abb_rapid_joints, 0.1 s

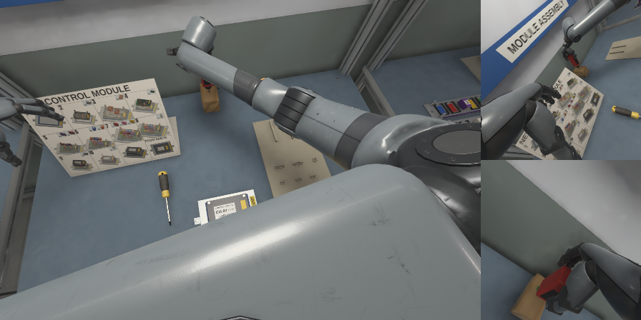R joints 48 12 -37 53 9 -61 52, 742 -105 1064, 0 0 -100, 98 -18 0, 64, tips 17 7 124, 27 86 125, 6 87 125, -16 87 121. L joints 9 109 -21 126 109 -33 -14, 489 328 1222, 0 0 -100, -77 64 0, 96, tips 17 16 120, 29 -109 121, 6 -110 123, -18 -110 119. Torso joints 905. Base. Head -20 66. Camera 106 -20 1637, 38 -14 -91, -35 -94 0
T_ROB_R: MoveAbsJ [47.6,11.5,-37.1,53.4,9.3,-61.4,52.0], vmax, fine, tool0;
T_ROB_R: g_MoveTo 63.7;
T_ROB_R: Set_thumb [16.8,6.7,123.6];
T_ROB_R: Set_index [27.2,86.5,124.9];
T_ROB_R: Set_middle [5.6,87.3,124.6];
T_ROB_R: Set_ring [-16.2,86.9,120.7];
T_ROB_L: MoveAbsJ [8.9,109.4,-20.7,125.7,108.6,-33.0,-14.2], vmax, fine, tool0;
T_ROB_L: g_MoveTo 96.0;
T_ROB_L: Set_thumb [17.5,15.8,120.3];
T_ROB_L: Set_index [29.4,-109.0,121.3];
T_ROB_L: Set_middle [5.6,-110.4,123.2];
T_ROB_L: Set_ring [-18.3,-109.7,119.3];
Set_torso [905.5];
Set_base [0.0,0.0,0.0];
Set_head [-20.2,66.2];

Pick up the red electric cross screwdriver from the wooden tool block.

T_ROB_R: MoveAbsJ [47.4,11.7,-36.9,53.5,9.5,-61.1,51.9], vmax, fine, tool0;
T_ROB_R: g_MoveTo 63.1;
T_ROB_R: Set_thumb [16.8,8.0,123.6];
T_ROB_R: Set_index [27.2,85.5,124.9];
T_ROB_R: Set_middle [5.6,85.7,124.5];
T_ROB_R: Set_ring [-15.9,85.3,120.7];
T_ROB_L: Set_thumb [17.5,15.4,120.3];
T_ROB_L: Set_index [29.0,-109.1,121.3];
T_ROB_L: Set_middle [5.6,-110.6,123.2];
T_ROB_L: Set_ring [-18.5,-109.7,119.2];
